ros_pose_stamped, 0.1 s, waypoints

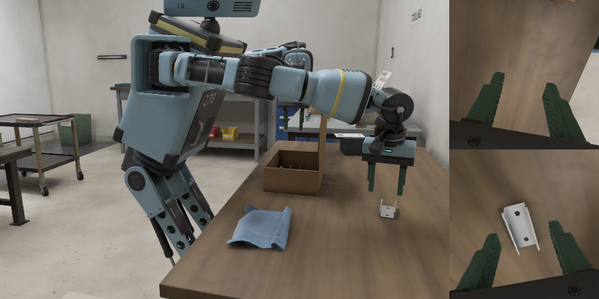R 658 -307 76, 2 14 -99, -98 18 0, 54. L 375 133 142, 0 1 -100, -100 -1 0, 44. Base. Camera 550 -1239 378, -30 93 -23, 95 31 -1
right_pose: {position: {x: 0.6584, y: -0.3075, z: 0.0758}, orientation: {x: -0.639, y: 0.766, z: 0.048, w: 0.054}}
right_gripper: {position: 0.0540}
left_pose: {position: {x: 0.3747, y: 0.1330, z: 0.1422}, orientation: {x: -0.710, y: 0.705, z: 0.003, w: 0.001}}
left_gripper: {position: 0.0438}
base: {forward: 0.0000, left: 0.0000, turn_left: 0.000}

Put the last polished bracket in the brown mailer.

right_pose: {position: {x: 0.6659, y: -0.2859, z: 0.0556}, orientation: {x: -0.652, y: 0.755, z: 0.047, w: 0.054}}
left_pose: {position: {x: 0.3746, y: 0.1329, z: 0.1424}, orientation: {x: -0.710, y: 0.704, z: 0.003, w: -0.003}}
base: {forward: 0.0002, left: 0.0003, turn_left: 0.000}
